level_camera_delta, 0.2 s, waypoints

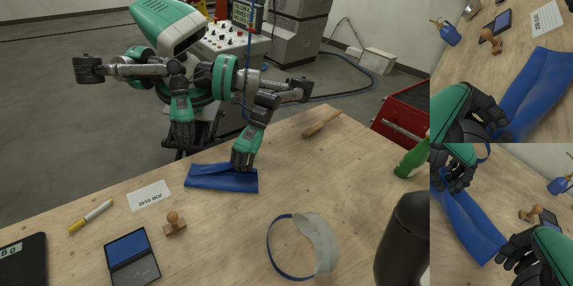R -93 517 624, 0 100 0, 19 0 -98, 38, tips 15 20 124, 21 74 126, 4 73 125, -13 75 122, -28 77 109. L 78 569 535, -3 100 -5, 58 6 81, 3, tips 17 -42 121, 21 -60 124, 4 -61 124, -12 -58 122, -28 -60 110. Camera 624, -1 67 75, 100 1 0

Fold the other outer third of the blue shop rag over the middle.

R500500500500500500499t500500500i500500500m500500500r500500500l500501500 L503500527500500500497t500494498i500506498m500503499r500501500l500500500
